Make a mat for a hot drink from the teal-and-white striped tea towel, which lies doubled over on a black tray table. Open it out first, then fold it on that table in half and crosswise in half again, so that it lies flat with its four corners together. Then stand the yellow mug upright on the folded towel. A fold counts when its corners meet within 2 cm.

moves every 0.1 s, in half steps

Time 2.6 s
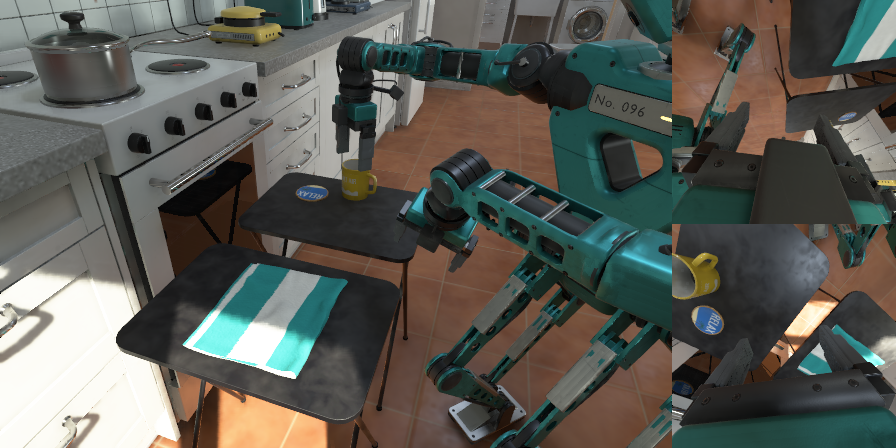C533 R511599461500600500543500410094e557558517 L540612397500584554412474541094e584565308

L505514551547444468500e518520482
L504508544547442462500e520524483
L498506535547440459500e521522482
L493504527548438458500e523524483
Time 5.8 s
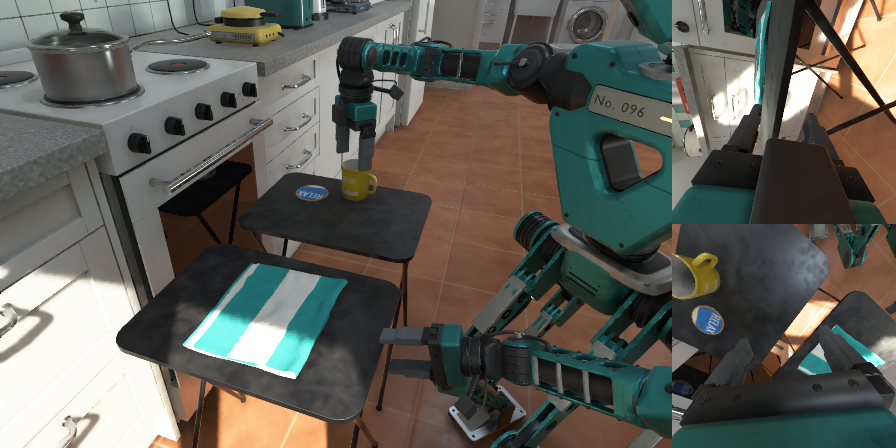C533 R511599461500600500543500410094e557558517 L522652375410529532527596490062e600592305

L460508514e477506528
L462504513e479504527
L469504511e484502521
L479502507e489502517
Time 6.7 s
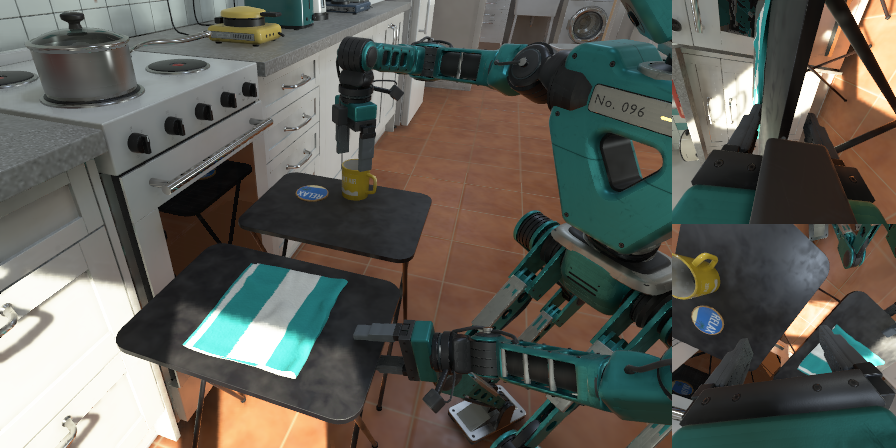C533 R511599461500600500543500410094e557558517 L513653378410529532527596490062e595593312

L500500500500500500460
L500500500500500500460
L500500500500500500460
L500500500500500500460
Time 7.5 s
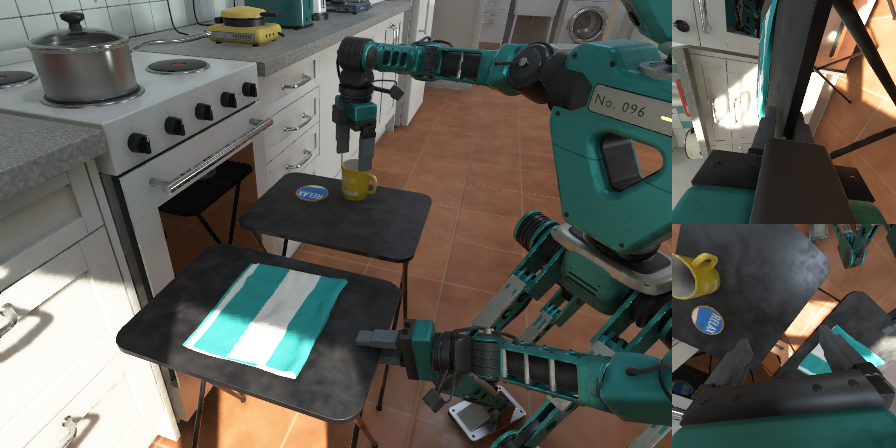C533 R511599461500600500543500410094e557558517 L512652378409526533524597491025e596594312

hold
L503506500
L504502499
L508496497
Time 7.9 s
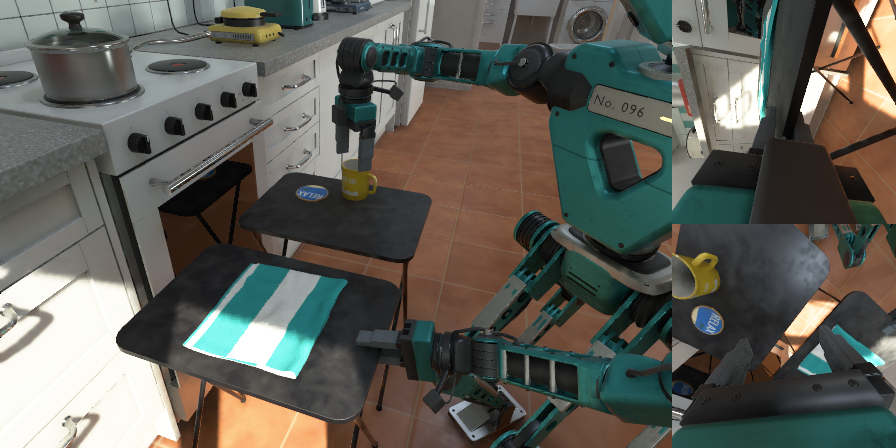C533 R511599461500600500543500410094e557558517 L512652378409525533523597492025e596594312

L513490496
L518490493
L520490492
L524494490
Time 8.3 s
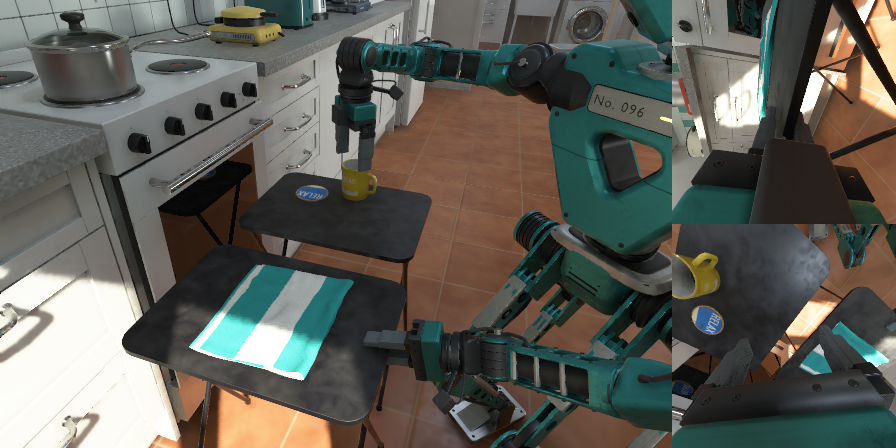C533 R511599461500600500543500410094e557558517 L516651377409526532525597491027e598594310

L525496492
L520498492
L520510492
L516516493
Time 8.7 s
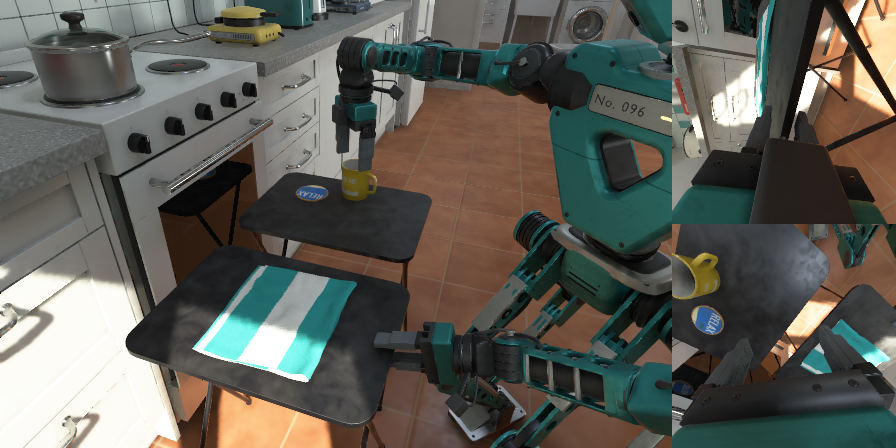C533 R511599461500600500543500410094e557558517 L521652375410529532527596490035e600592306

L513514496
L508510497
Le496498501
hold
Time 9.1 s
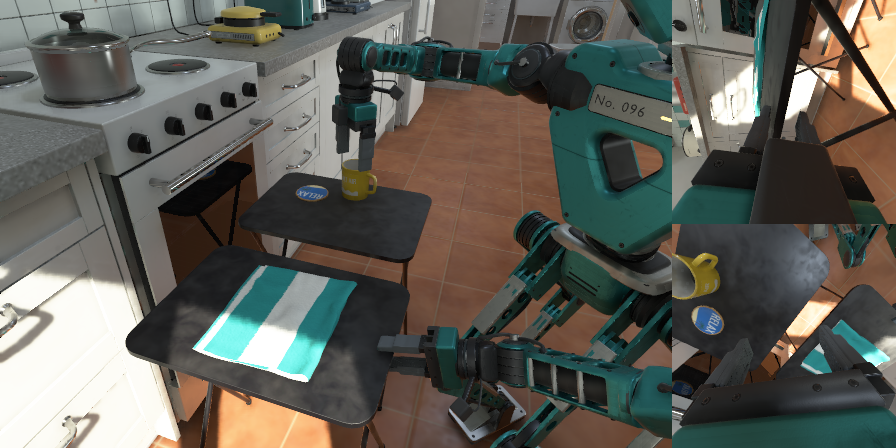C533 R511599461500600500543500410094e557558517 L522654375410529532527596490039e601593306

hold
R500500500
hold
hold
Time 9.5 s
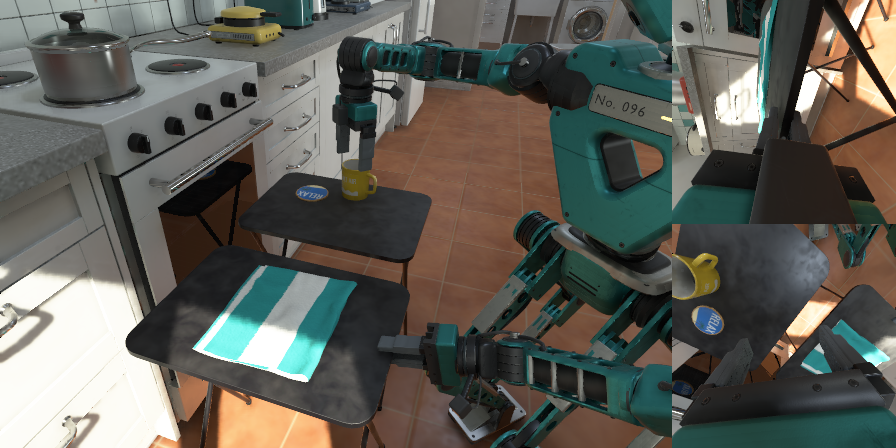C533 R511599461500600500543500410094e557558517 L521651375409526533525597491018e600593306

L506512497497500494530
L504506499
L496502501
L483496506
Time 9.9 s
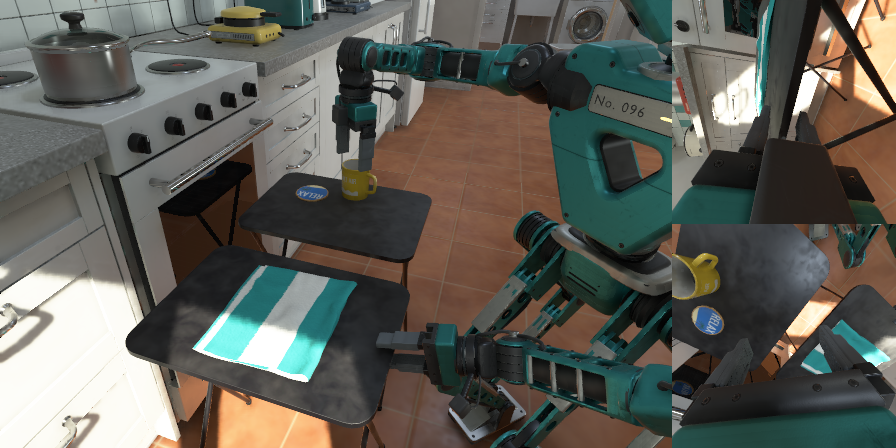C533 R511599461500600500543500410094e557558517 L521652375410528532527596490043e600592306

L479500507
L482500507
L489500503
hold
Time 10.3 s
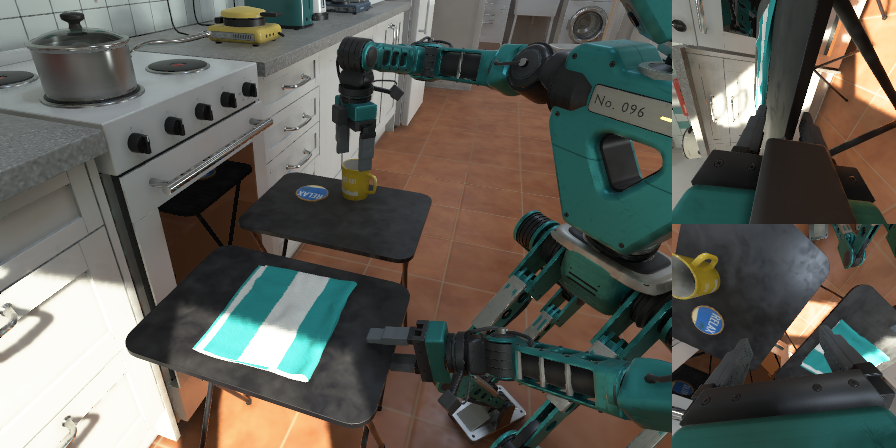C533 R511599461500600500543500410094e557558517 L518652376410529532527596490048e598592308

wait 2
L500500500500500500460
L500500500500500500460
L500500500500500500460
L500500500500500500460
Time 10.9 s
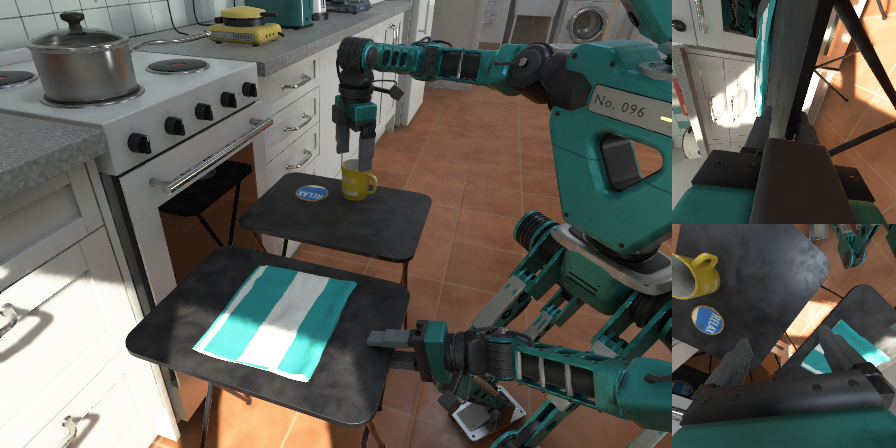C533 R511599461500600500543500410094e557558517 L518652376410529532527596490031e598592308

hold
hold
hold
hold
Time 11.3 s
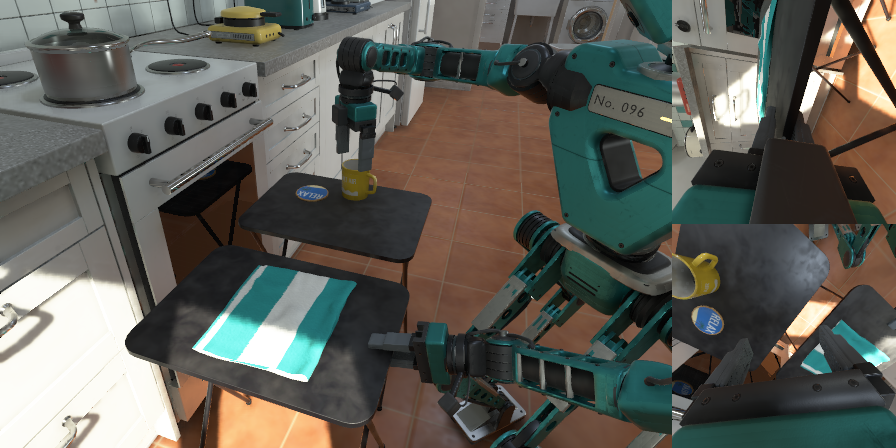C533 R511599461500600500543500410094e557558517 L518652376409527533525596491025e599593308

L500492500
L501488501
L504484499
L507484496
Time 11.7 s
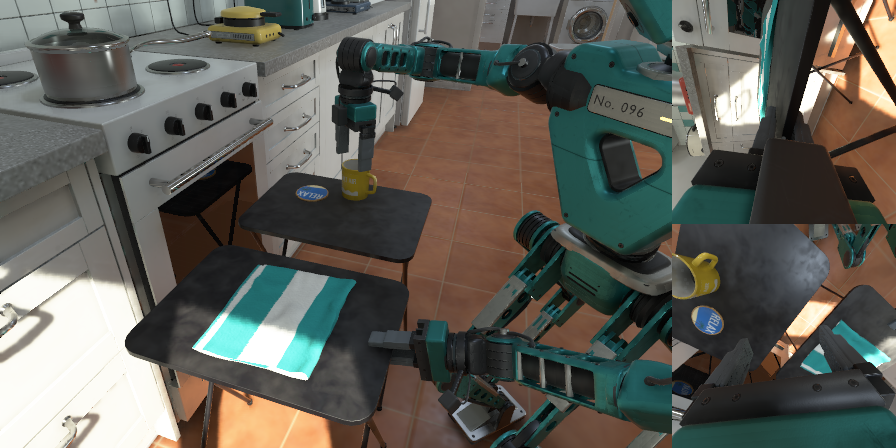C533 R511599461500600500543500410094e557558517 L518651377409526532524597491024e599593308

L511490494
L517494494
L518500493
L516506493
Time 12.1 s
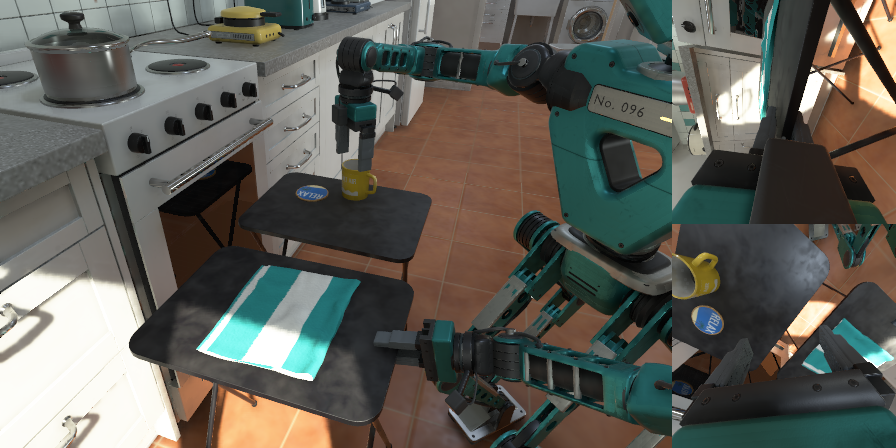C533 R511599461500600500543500410094e557558517 L520650376409525532524597491024e600593306

L514508494
L513504496
L510502496
hold
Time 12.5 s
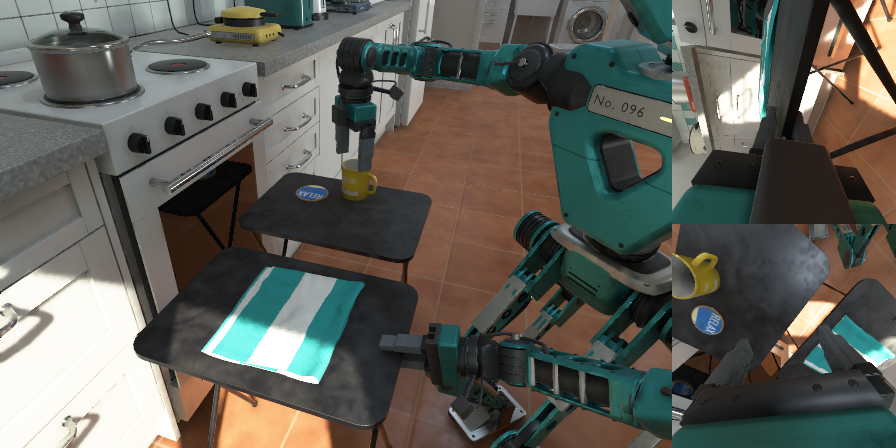C533 R511599461500600500543500410094e557558517 L522651375409525532523597492024e602594306

hold
hold
L501504499496500490529
hold
hold
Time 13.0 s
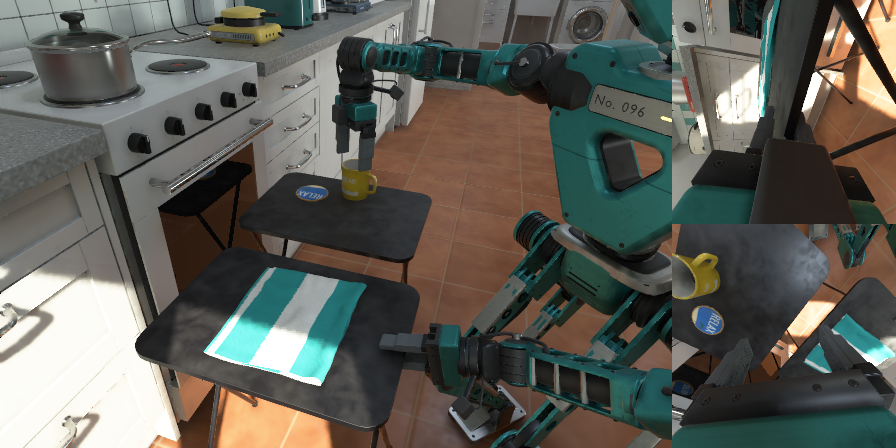C533 R511599461500600500543500410094e557558517 L522651375409526532524597491033e602594306

hold
hold
hold
L501502499
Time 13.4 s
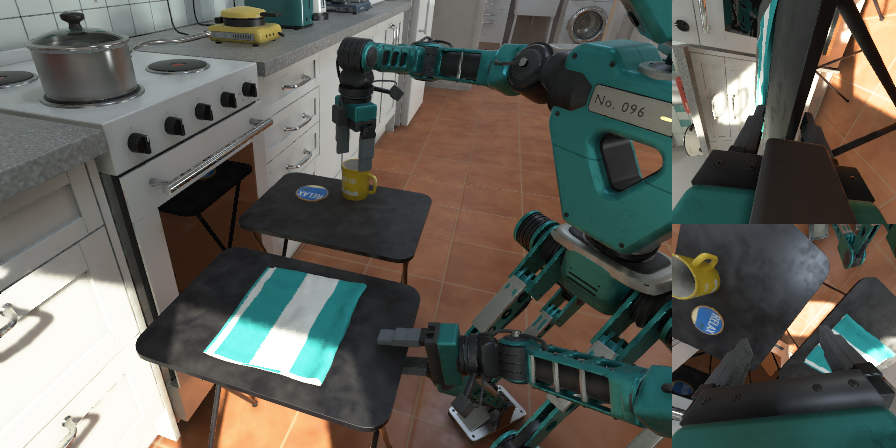C533 R511599461500600500543500410094e557558517 L522652375410529532527596490053e601593305

hold
hold
hold
R496502496500492500460 L511498494e501494493
R490502490500484500460 L525496492e509492483
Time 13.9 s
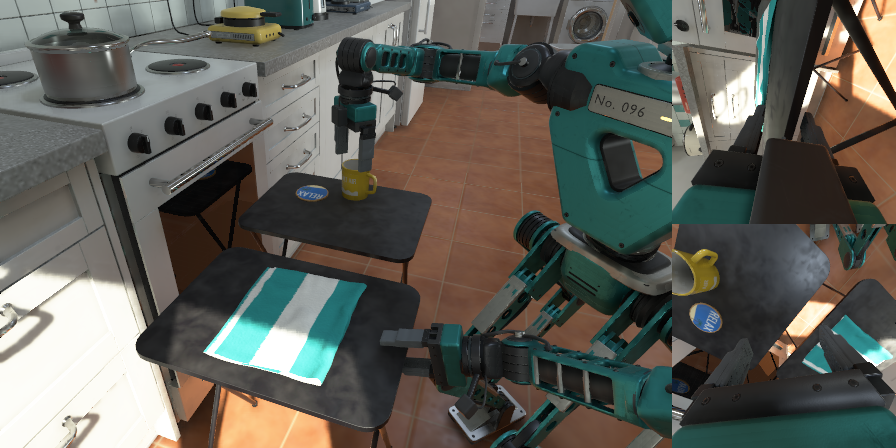C533 R510599461500600500545500411094e556559517 L523652374410529532527596490053e601592305

R483504483500476500460 L540494486e520494475
R480506477500470500500e473534473 L547490482501500496500e526488469
R477506474500466500460e473516476 L541482476503496489500
R476506476500464500461e473508476 L530472473504494482500
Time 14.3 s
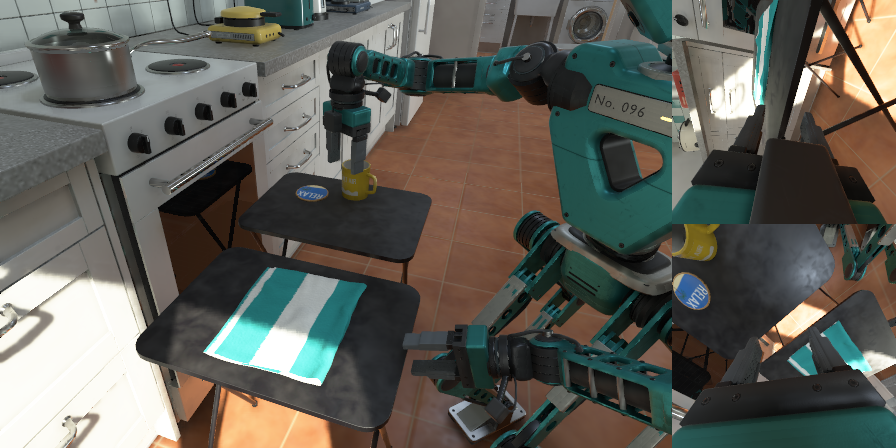C533 R506600456500600500563500423066e551565512 L533649370411533531532594491053e606589298

R476508476500464500500e476508479 L521466473507492473500
R477508474500464500500e475510474 L516462476509490469500
R476506476500464503500e476506476 L514460475507490467500
R476506476500464503500e479504479 L511460475507490467500
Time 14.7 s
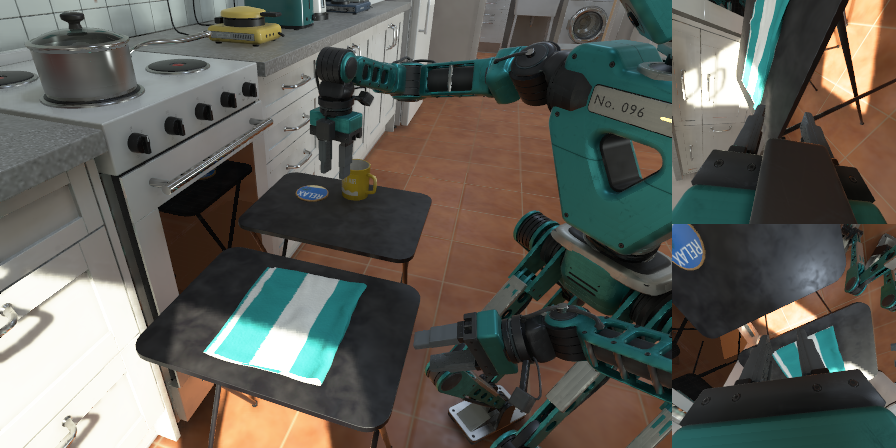C533 R501602451500600500583500444036e545567506 L537641364418550527552585499053e606576291

R476506476500464500500e477500477 L506466477509486469500
R476506476500464500500e477502474 L500474480507482470500
R476506476500464500500e480508474 L494482486507476473500
R477508474500464500500e480506474 L489486489507472476500
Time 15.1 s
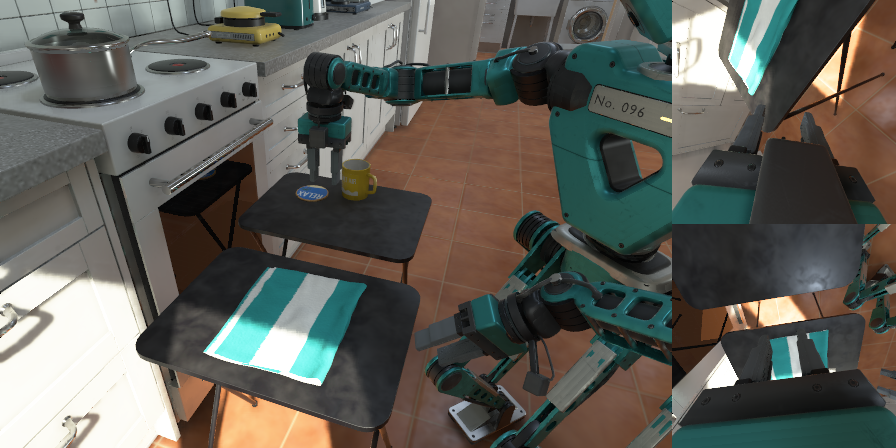C533 R495603445500600500596500473036e540568500 L537634360429568518570569516053e602563289

R477506474499464501500e480508472 L486488489507472479500
R477506474499464501500e482506473 L484490487507472479500
R476508476500464500500 L487490487507472479500
R476508476500464500500 L486490489507472479500
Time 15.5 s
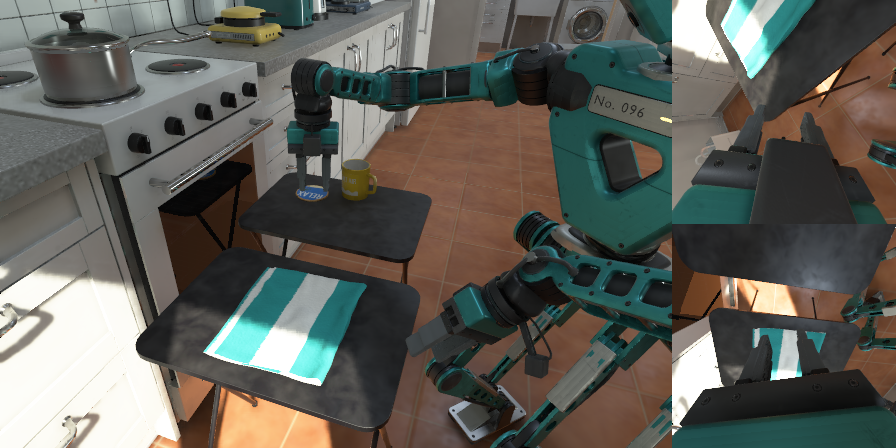C533 R490605439500600500600500501036e536569494 L534632357438578508575556535053e597557292

R477508477501464501500 L487490490509472477500
R477512477503464503500 L487488490509472477500
R479520479503464503500 L487488490506472477500
R480528483504466504500 L489490489506472477500
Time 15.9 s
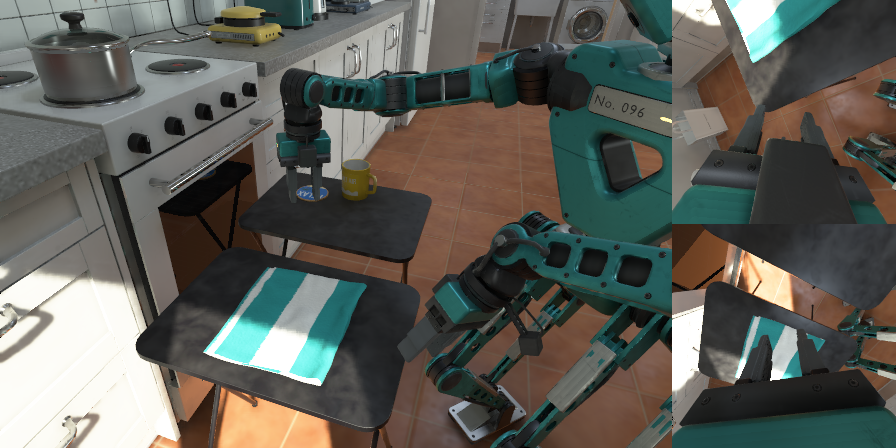C533 R485609434499600502596501528036e532571488 L531629355451587500574541554053e592553296

R482530484504466504500 L490488490507472479500
R480530486506464506500 L489488491507470479500
R480530486506464506500 L489488491507472479500
R482532484506464506500 L489488491507472479500
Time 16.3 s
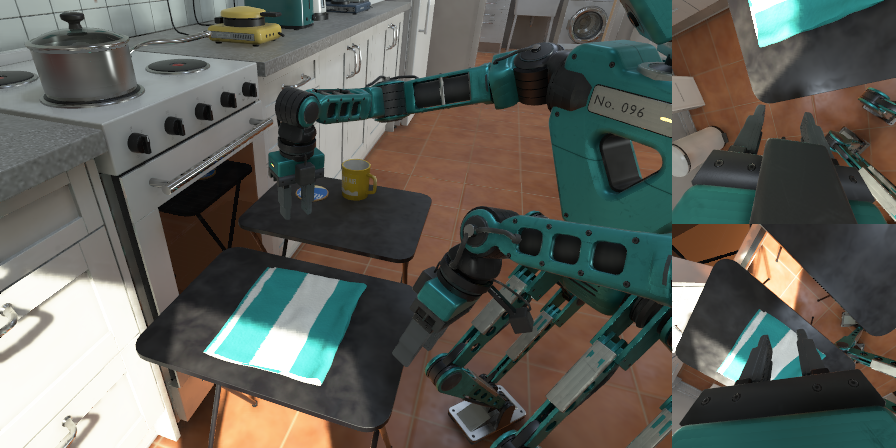C533 R480616431494600505584502554036e531572484 L529627352467594497565525572053e589550299

R482532484506464506500 L489488491507472479500
R480532486506466506500 L489488491507472479500
R480530483504466504500 L489488491507472479500
R480530483504464504500 L490488493506472477500
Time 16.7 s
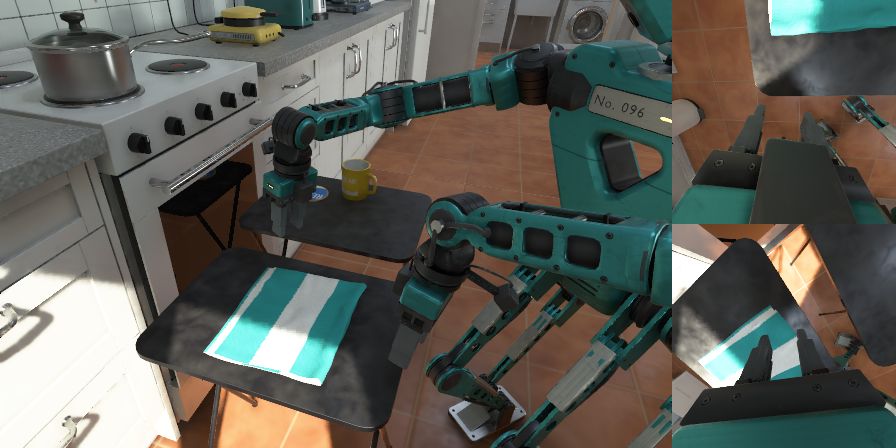C533 R477622428490599507569502572036e530574480 L527624351482598497552513584053e586550302

R482532484506464506500 L490488493506472477500e482496521
R483532483506466506500 L489488494506474480500e486496520
R482530484506466506500 L492490494506480486500e489500514
R482528484504468504500 L494494497504486490500
